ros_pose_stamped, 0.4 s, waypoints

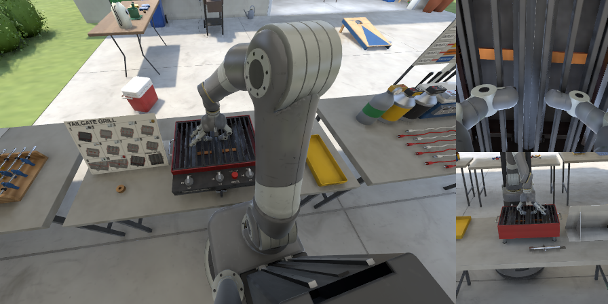R 519 69 161, 0 1 -100, 13 99 1, 30, tips 0 -28 158, 30 125 157, 0 26 159, -30 121 161. Base. Head -15 55. Camera 10 138 774, 55 -15 -82, -26 -97 0
pose: {position: {x: 0.5188, y: 0.0689, z: 0.1608}, orientation: {x: 0.065, y: 0.998, z: 0.004, w: 0.001}}
gripper: {position: 0.0304}
thumb: {thumb_x: 0.0000, thumb_y: -0.0280, thumb_z: 0.1577}
index: {index_x: 0.0303, index_y: 0.1246, index_z: 0.1571}
middle: {middle_x: 0.0000, middle_y: 0.0257, middle_z: 0.1595}
ring: {ring_x: -0.0303, ring_y: 0.1206, ring_z: 0.1607}
base: {forward: 0.0000, left: 0.0000, turn_left: 0.000}
head: {pan: -0.263, tilt: 0.960}

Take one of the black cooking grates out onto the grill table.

pose: {position: {x: 0.5201, y: 0.0849, z: 0.1770}, orientation: {x: 0.065, y: 0.998, z: -0.001, w: 0.000}}
gripper: {position: 0.0402}
thumb: {thumb_x: 0.0000, thumb_y: -0.0325, thumb_z: 0.1579}
index: {index_x: 0.0303, index_y: 0.1247, index_z: 0.1568}
middle: {middle_x: 0.0000, middle_y: 0.0304, middle_z: 0.1597}
ring: {ring_x: -0.0303, ring_y: 0.1257, ring_z: 0.1557}
head: {pan: -0.265, tilt: 0.959}
